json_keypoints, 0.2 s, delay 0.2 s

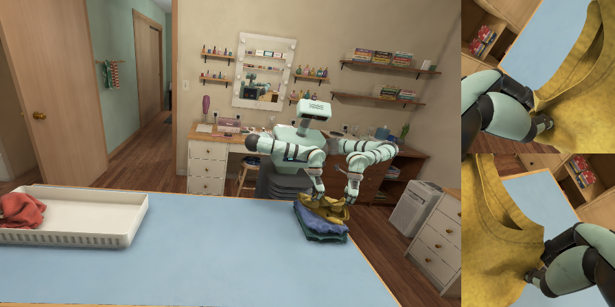R 531 -79 970, -21 -4 -98, 95 20 -22, 0, tips 13 38 102, 19 47 106, 5 44 105. L 549 78 964, -20 5 -98, -96 20 21, 0, tips 15 -37 103, 18 -48 106, 4 -39 103. Base. Camera 1303 -602 1514, -91 12 -41, 8 99 11
{"right": {"points": [556.7, -73.8, 1087.3, 521.8, -80.8, 972.3, 540.9, -76.8, 968.0], "thumb": [13.0, 37.9, 102.3], "index": [18.8, 46.8, 105.8], "middle": [4.8, 43.8, 104.6]}, "left": {"points": [572.9, 71.9, 1081.6, 539.3, 79.7, 966.3, 558.5, 75.6, 962.1], "thumb": [15.0, -36.7, 103.1], "index": [18.0, -48.0, 106.2], "middle": [3.8, -39.4, 102.9]}, "base": [0.0, 0.0, 0.000]}

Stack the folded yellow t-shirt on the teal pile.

{"right": {"points": [565.7, -74.2, 1077.6, 531.2, -81.2, 962.4, 550.3, -77.1, 958.2], "thumb": [18.8, 69.0, 81.5], "index": [15.4, 18.6, 89.4], "middle": [4.2, 32.1, 97.6]}, "left": {"points": [577.8, 71.3, 1074.2, 544.4, 79.0, 958.7, 563.6, 75.0, 954.6], "thumb": [18.8, -71.7, 79.0], "index": [15.5, -18.5, 89.8], "middle": [4.3, -30.5, 97.0]}, "base": [0.0, 0.1, 0.000]}
